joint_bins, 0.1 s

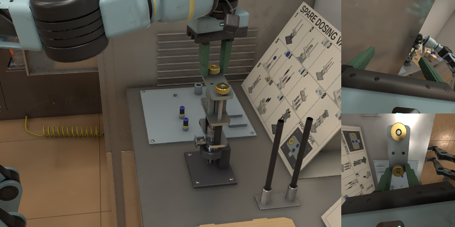R joints 118 49 -93 73 -85 96 113, 571 -383 240, -1 0 -100, -100 -2 1, 34. L joints 64 117 -4 142 -40 17 1, 332 211 547, 70 -70 -14, -70 -71 7, 110. Torso joints 467. Base. Camera 210 -1063 646, 30 77 -56, 93 -35 2

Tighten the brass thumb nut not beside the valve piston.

129 129 125 128 130 125 86 79 128 128 128 128 128 128 128 255 128 128 128 128
